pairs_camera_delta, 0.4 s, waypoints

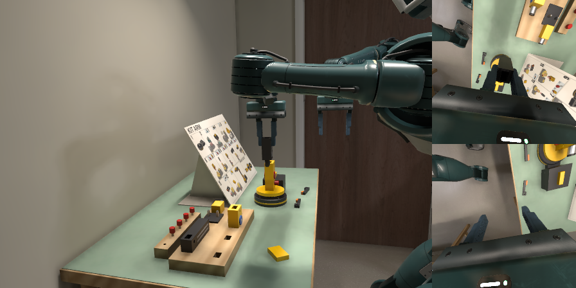R 398 -42 1113, 5 98 19, -95 -1 31, 74. L 154 -7 995, 5 98 18, -95 -1 30, 28. Base. Camera 1164, -5 -98 -18

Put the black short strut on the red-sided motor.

R: position x=+0 y=+0 z=+0 rotation rx=+0.1 ry=-0.2 rz=-0.1 | L: position x=+16 y=-31 z=+68 rotation rx=+0.4 ry=+0.3 rz=+0.4 grip=-27 | base forward=+0 left=+0 turn_left=+0.0
